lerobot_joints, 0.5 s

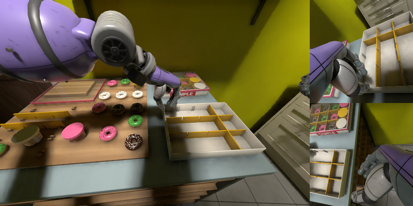R joints 138 84 -70 75 -62 111 -149, 411 -440 182, -41 68 -61, 81 -3 -59, 39, tips 15 20 124, 21 74 125, 4 74 125, -12 75 122. L joints 142 32 -89 115 90 -55 23, 470 -61 98, 3 -4 -100, -42 90 -5, 15, tips 15 -32 124, 23 -62 125, 6 -62 125, -10 -40 66. Torso joints 232. Base. Camera 221 -6 322, 76 -5 -65, -7 -100 0
{"right_j1.pos": 137.7, "right_j2.pos": 84.4, "right_j3.pos": -70.2, "right_j4.pos": 74.6, "right_j5.pos": -62.0, "right_j6.pos": 110.8, "right_j7.pos": -148.6, "right_grip.pos": 41, "right_thumb_x.pos": 14.7, "right_thumb_y.pos": 19.7, "right_thumb_z.pos": 124.4, "right_index_x.pos": 20.6, "right_index_y.pos": 73.8, "right_index_z.pos": 125.2, "right_middle_x.pos": 4.3, "right_middle_y.pos": 74.2, "right_middle_z.pos": 125.1, "right_ring_x.pos": -12.2, "right_ring_y.pos": 75.4, "right_ring_z.pos": 121.6, "left_j1.pos": 142.0, "left_j2.pos": 31.5, "left_j3.pos": -89.1, "left_j4.pos": 114.7, "left_j5.pos": 89.5, "left_j6.pos": -55.1, "left_j7.pos": 23.0, "left_grip.pos": 16, "left_thumb_x.pos": 15.2, "left_thumb_y.pos": -31.9, "left_thumb_z.pos": 124.1, "left_index_x.pos": 23.2, "left_index_y.pos": -62.1, "left_index_z.pos": 125.0, "left_middle_x.pos": 5.8, "left_middle_y.pos": -62.1, "left_middle_z.pos": 125.2, "left_ring_x.pos": -9.8, "left_ring_y.pos": -40.2, "left_ring_z.pos": 66.0, "t1.pos": 232.0, "forward.pos": 0.0, "left.pos": 0.0, "turn_left.pos": 0.0}

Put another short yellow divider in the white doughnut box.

{"right_j1.pos": 137.9, "right_j2.pos": 84.3, "right_j3.pos": -70.1, "right_j4.pos": 74.6, "right_j5.pos": -62.1, "right_j6.pos": 111.0, "right_j7.pos": -148.5, "right_grip.pos": 41, "right_thumb_x.pos": 14.9, "right_thumb_y.pos": 19.7, "right_thumb_z.pos": 124.5, "right_index_x.pos": 20.5, "right_index_y.pos": 74.0, "right_index_z.pos": 125.2, "right_middle_x.pos": 4.3, "right_middle_y.pos": 74.1, "right_middle_z.pos": 125.3, "right_ring_x.pos": -12.2, "right_ring_y.pos": 75.4, "right_ring_z.pos": 121.6, "left_j1.pos": 144.3, "left_j2.pos": 46.0, "left_j3.pos": -90.3, "left_j4.pos": 120.1, "left_j5.pos": 89.6, "left_j6.pos": -58.0, "left_j7.pos": 25.5, "left_grip.pos": 16, "left_thumb_x.pos": 15.3, "left_thumb_y.pos": -31.6, "left_thumb_z.pos": 124.1, "left_index_x.pos": 23.2, "left_index_y.pos": -61.5, "left_index_z.pos": 125.0, "left_middle_x.pos": 5.8, "left_middle_y.pos": -62.1, "left_middle_z.pos": 125.2, "left_ring_x.pos": -9.8, "left_ring_y.pos": -40.1, "left_ring_z.pos": 66.0, "t1.pos": 230.4, "forward.pos": -0.2, "left.pos": 0.2, "turn_left.pos": 0.0}
